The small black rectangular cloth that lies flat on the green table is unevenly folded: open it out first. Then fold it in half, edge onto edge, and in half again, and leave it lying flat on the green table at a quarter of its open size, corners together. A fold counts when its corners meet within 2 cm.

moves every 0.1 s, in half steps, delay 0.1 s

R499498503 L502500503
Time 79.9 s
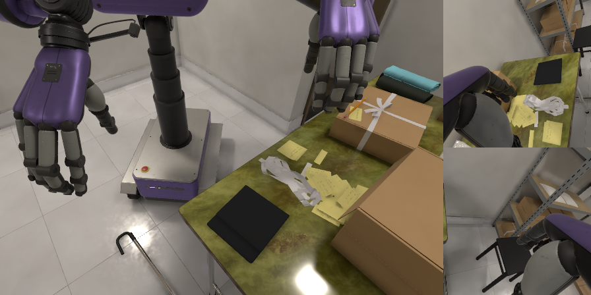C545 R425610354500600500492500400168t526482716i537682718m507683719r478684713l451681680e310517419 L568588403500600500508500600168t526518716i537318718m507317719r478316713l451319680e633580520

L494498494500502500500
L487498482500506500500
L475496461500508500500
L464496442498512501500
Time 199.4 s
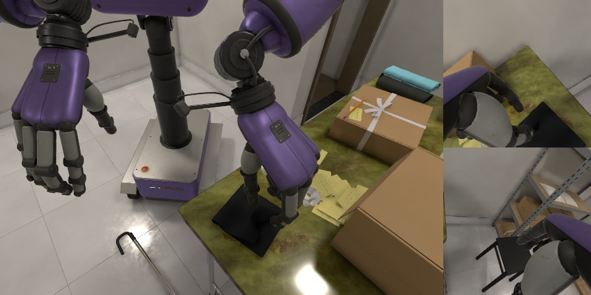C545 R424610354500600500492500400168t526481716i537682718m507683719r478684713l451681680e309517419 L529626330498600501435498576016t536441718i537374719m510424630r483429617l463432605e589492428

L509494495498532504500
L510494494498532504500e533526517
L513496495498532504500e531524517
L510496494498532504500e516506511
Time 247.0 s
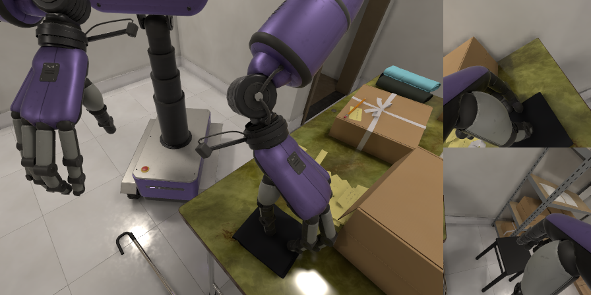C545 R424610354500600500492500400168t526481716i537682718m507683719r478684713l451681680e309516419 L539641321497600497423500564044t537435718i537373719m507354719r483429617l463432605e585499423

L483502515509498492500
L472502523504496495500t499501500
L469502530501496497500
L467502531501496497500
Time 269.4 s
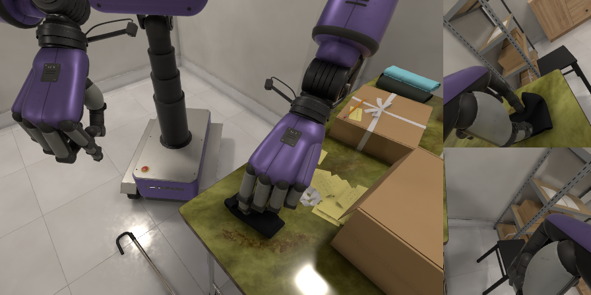C545 R426610353502600498496498400000t538575642i531581717m510576630r482570616l461568605e308517420 L528638340491599487557516580008t537435719i537377720m511424630r483429616l463432604e596477442

R547504489481476483500
R549504489480474482500
R550504487480472482500
R550504487480474482500
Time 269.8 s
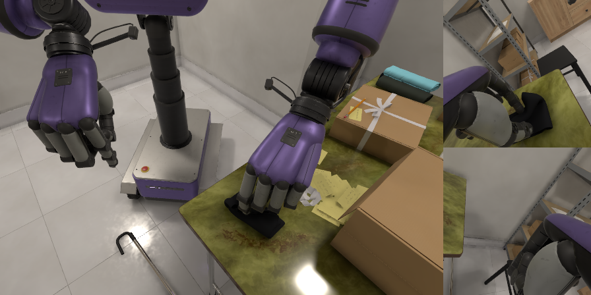C545 R436611349512598487513485402000t537577641i530581717m510576630r482570616l462568605e304523420 L528638340491599487557516580008t537435719i537377720m511424630r483429616l463432604e596477442

R550504487479474480500
R553508487479474480500
R552510486479474480500
R555514484480474477500
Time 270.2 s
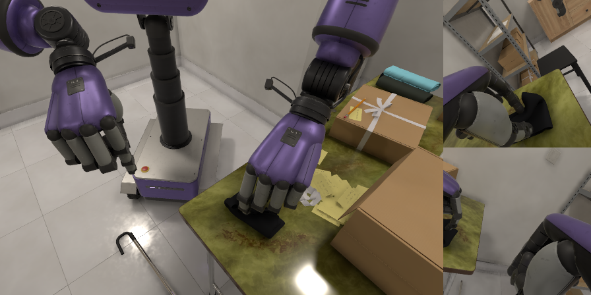C545 R448612345525594478531470410000t537577641i530581717m510576630r482570616l462568605e301531421 L528638340491599487557516580008t537435719i537377720m511424630r483429616l463432604e596477442

R561522481484476472500
R561526481487478473500e505622513
R550524487490484476500e506640522
R536520490492490479500e511652531
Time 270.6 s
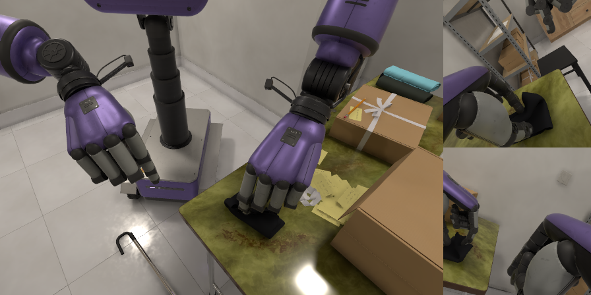C545 R462617340542587475542457420000t537577640i530582717m510576630r482570616l462568605e301546422 L528638340491599487557516580008t537435719i537377720m511424630r483429616l463432604e596477442

R532516491492494482500e516648535
R535520489492492482500e526632533
R553532483491488477500e546634535
R565540476488484472500e568634537
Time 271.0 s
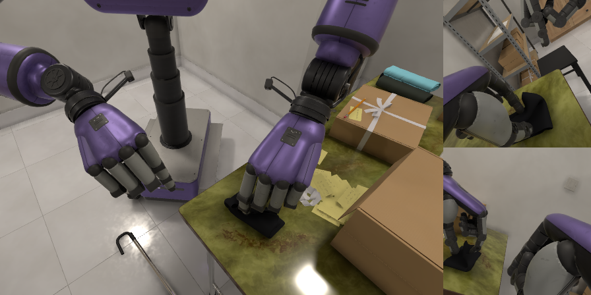C545 R471621338553582477545450426000t537577640i530582717m510576630r482570616l462568605e304568426 L528638340491599487557516580008t537435719i537377720m511424630r483429616l463432604e596477442

R567542477488484472500e579618532
R561536478489486474500e582592526
R545524485492492479500
R527512491494498485500
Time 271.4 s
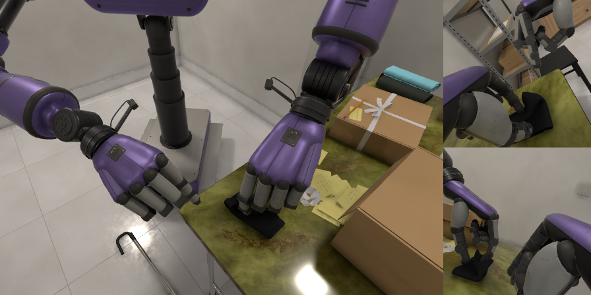C545 R486629333568571483547439436000t537577640i530582717m510576630r482570616l462568605e317584429 L528638340491599487557516580008t537435719i537377720m511424630r483429616l463432604e596477442

R512502497
hold
hold
hold
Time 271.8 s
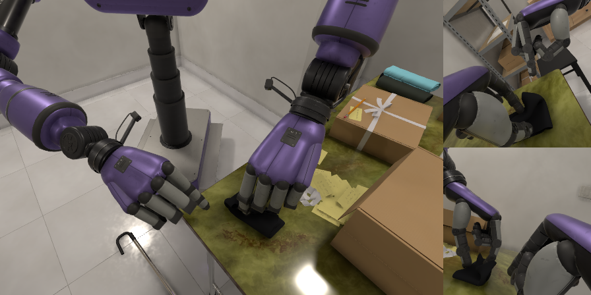C545 R490631332573566483544435438000t537577640i530582717m510576630r482570616l462568605e322589431 L528638340491599487557516580008t537435719i537377720m511424630r483429616l463432604e596477442

hold
hold
R502496508499500498500
hold
